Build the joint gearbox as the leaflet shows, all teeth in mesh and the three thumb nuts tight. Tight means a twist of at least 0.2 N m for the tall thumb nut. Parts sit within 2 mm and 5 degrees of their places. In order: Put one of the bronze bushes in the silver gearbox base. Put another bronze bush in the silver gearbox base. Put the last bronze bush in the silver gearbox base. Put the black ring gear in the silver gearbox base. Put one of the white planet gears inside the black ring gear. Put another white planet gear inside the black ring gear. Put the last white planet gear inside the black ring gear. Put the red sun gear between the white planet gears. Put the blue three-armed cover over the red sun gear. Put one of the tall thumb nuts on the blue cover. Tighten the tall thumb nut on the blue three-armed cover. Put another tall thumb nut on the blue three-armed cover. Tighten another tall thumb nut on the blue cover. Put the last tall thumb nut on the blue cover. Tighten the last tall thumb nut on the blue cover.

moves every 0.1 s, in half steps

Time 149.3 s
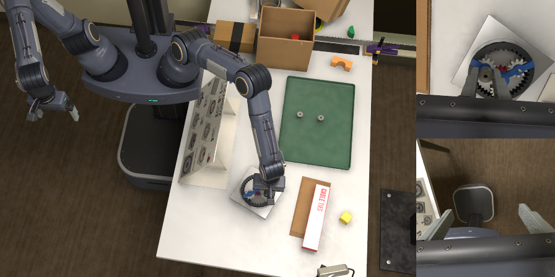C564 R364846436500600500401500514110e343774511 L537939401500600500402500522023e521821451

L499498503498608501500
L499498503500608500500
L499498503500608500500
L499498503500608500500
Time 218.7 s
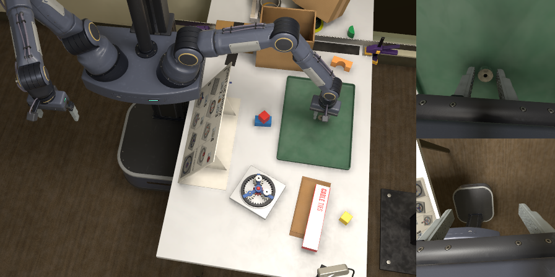C564 R364846436500600500401500514110e343774511 L598947484499600500405499531036e550829500

L498498501500500500464
hold
hold
hold
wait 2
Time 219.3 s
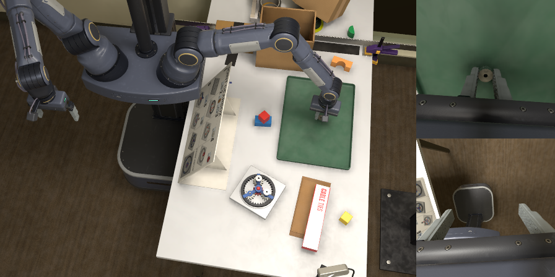C564 R364846436500600500401500514110e343774511 L598947484499600500405499531023e550829499

hold
hold
L499482503
L498460501499496498500
L494430494499478498500
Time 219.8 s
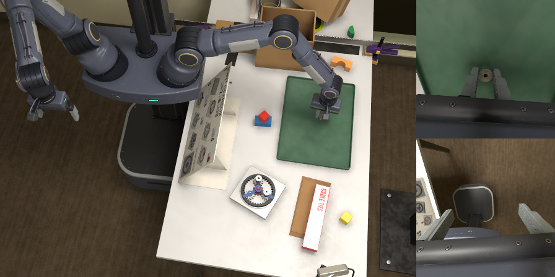C564 R365846436500600500401500514110e343774511 L597942484500600500404500528023e549826500

L483412485498458501500
L465418466499442503500
L447432447501432502500
L432460432501426502500
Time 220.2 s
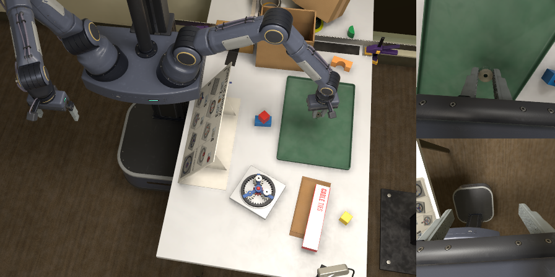C564 R364846436500600500401500514110e343774511 L589926474500600500401500484023e541811494

L424480423500416500500
L422494420500410500500
L423498422498408501500
L424498423498406501500
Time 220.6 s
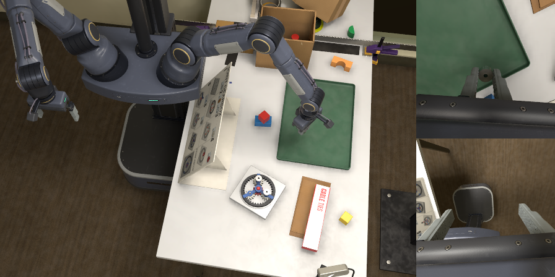C564 R364846436500600500401500514110e343774511 L573925457500600499432499426023e532804481

L424498423499404503500
L423496422501402502500
L425498425500402500500
L425496421500400500500
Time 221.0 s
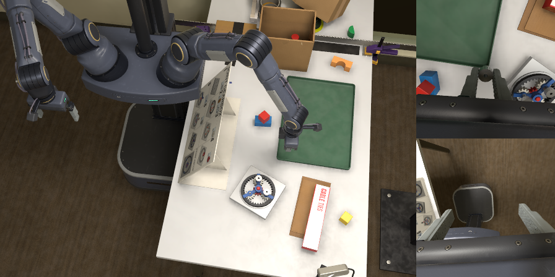C564 R364846436500600500401500514110e343774511 L557925440500600499499499400023e521802466

L423498422500402500500e439500438
L423498422500406500500
L423498422498406501500
L423496419498412501500
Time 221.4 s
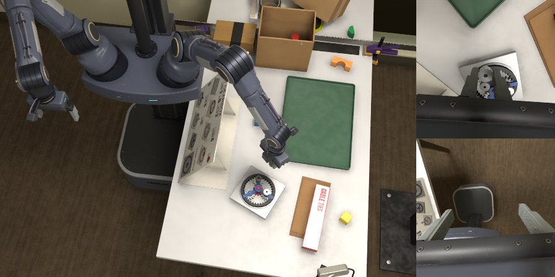C564 R364846436500600500401500514110e343774511 L540925423500600499564500423023e506802453

L423498419500416500500
L425506425500426500500
L430514429500434500500
L446526445500448500500
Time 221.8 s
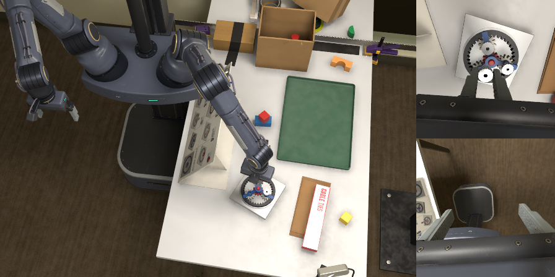C564 R364846436500600500401500514110e343774511 L525927406500600500594500465023e489807442

L464536464498464501500
L479534480498478501500
L491526494500490500500
L498512501499496498500
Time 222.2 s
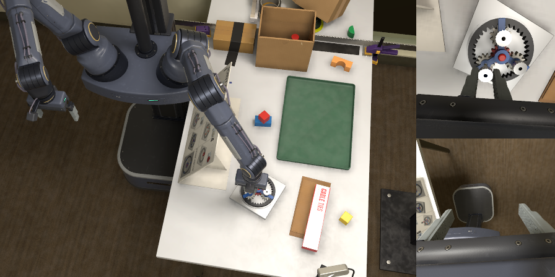C564 R364846436500600500401500514110e343774511 L521934402500600500598500479023e485814436

L499502503
hold
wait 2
L500500500
L500504500
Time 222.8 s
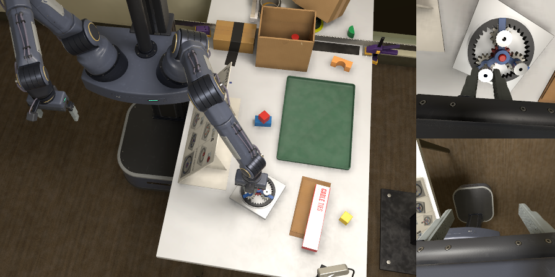C564 R364846436500600500401500514110e343774511 L521934402501600499598499479023e485814436

L498504501
L498504501
hold
L501502502
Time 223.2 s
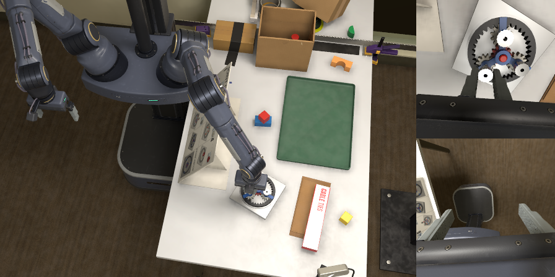C564 R364846436500600500401500514110e343774511 L521936402501600499598499479023e485815436

hold
L499502503
L498502501
L499504503
